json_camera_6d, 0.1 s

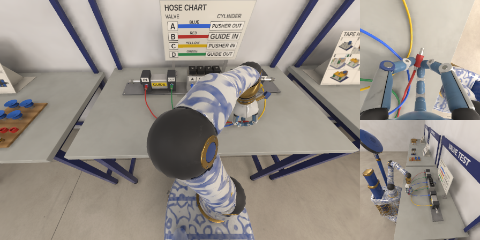R 291 13 546, 34 59 73, -19 80 -57, 8, tips 0 -19 146, 6 6 144, -7 6 142. Base. Head 0 53. Camera 505, 0 -61 -79
{"arm": {"position": [0.291, 0.013, 0.546], "rotation": [0.920, -0.060, -0.387, -0.186, 0.802, -0.567], "gripper": 0.008, "thumb": [0.000, -0.019, 0.146], "index": [0.006, 0.006, 0.144], "middle": [-0.007, 0.006, 0.142]}, "base": [0.000, 0.000, 0.000], "head": [0.001, 0.918]}

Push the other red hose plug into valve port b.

{"arm": {"position": [0.275, -0.008, 0.548], "rotation": [0.938, -0.174, -0.300, -0.033, 0.816, -0.577], "gripper": 0.000, "thumb": [0.000, 0.004, 0.133], "index": [-0.010, -0.010, 0.130], "middle": [0.011, -0.007, 0.128]}, "base": [0.000, 0.000, 0.000], "head": [0.000, 0.918]}
